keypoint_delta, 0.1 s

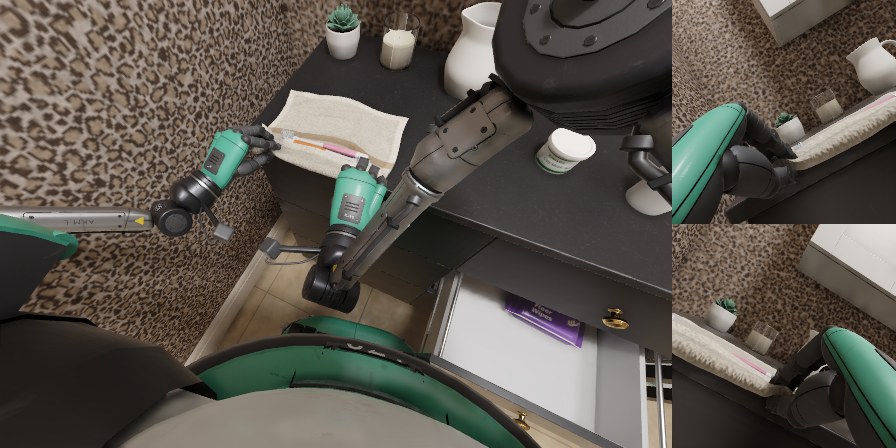R 20 386 293, 16 60 79, 23 -80 56, 5, tips 15 33 126, 21 52 126, 4 53 126, -13 49 123, -28 49 109. L -142 388 364, 53 57 63, -29 82 -49, 1, tips 13 -38 125, 20 -54 127, 4 -55 126, -13 -51 122, -28 -49 109. Base. Head 14 55. Camera 1250, -3 89 45, 100 4 0

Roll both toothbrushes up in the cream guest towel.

R501500501501498501499506497t500513497i499493498m500495498r501497499l500501500 L500501501500499500498507496t506464483i499522490m501511495r501505497l500500500 B500500500 E499499
